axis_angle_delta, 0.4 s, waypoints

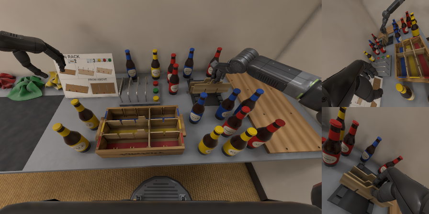R 616 -295 955, 4 0 -100, 100 5 4, 0, tips 15 39 124, 21 54 126, 4 55 125, -12 49 122, -28 51 109. L 443 380 1145, 5 -7 -100, -57 82 -9, 40, tips 15 -19 125, 21 -74 125, 4 -74 126, -13 -75 122, -28 -76 110. Base. Head 0 52. Camera 75 1 1417, 61 0 -79, 0 -100 0

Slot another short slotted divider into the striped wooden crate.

right position: -0.6 0.9 14.1; rotation: -0.04 0.05 1.00 1.2; gripper: 0.0; thumb: 0.1 1.2 -0.4; index: -0.1 -0.8 -0.3; middle: 0.0 -0.4 -0.2; ring: 0.0 0.0 0.0; little: 0.0 0.1 0.0
left position: 0.0 0.0 0.0; gripper: 4.0; thumb: 0.0 0.0 0.0; middle: 0.0 0.0 0.0; ring: 0.0 0.0 0.0; little: 0.0 0.1 0.0
base: 0.0 0.0 0.0
head: -0.1 0.0
